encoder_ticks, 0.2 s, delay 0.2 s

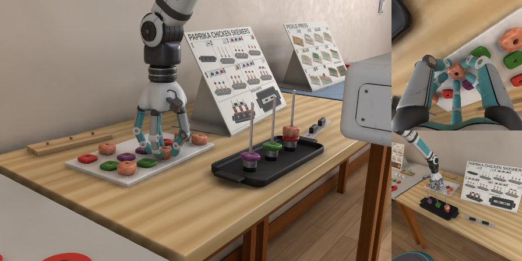R joints 0 49 95 0 36 -5, 623 -3 34, 0 0 -100, 100 8 0, 41, tips 0 -28 147, 26 -8 147, 17 23 146, -17 23 146, -27 -9 147. Torso joints 780. Base. Camera 17 628 334, 61 -74 -29, -77 -63 0
2053,2602,3132,2047,2454,1991,41,0,-28,147,26,-8,147,17,23,146,-17,23,146,-27,-9,147,780,0,0,2048

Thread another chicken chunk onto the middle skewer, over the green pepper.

2053,2602,3132,2047,2454,1991,18,0,-24,147,22,-7,147,15,20,146,-13,17,147,-22,-7,147,780,0,0,2048
